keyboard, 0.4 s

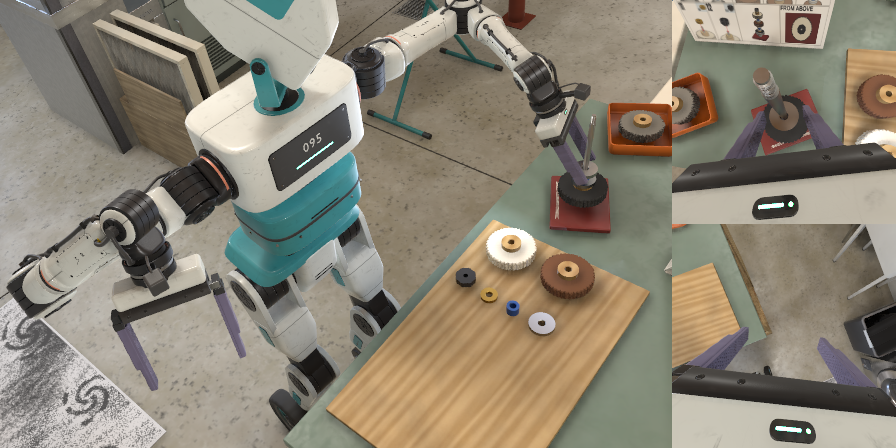R -345 827 520, 11 94 -32, -95 0 -32, 128. L 395 1042 1074, 45 87 -22, -45 0 -89, 68. Camera 1166, -11 72 68, 99 15 0

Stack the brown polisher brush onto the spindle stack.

L> r4 z5
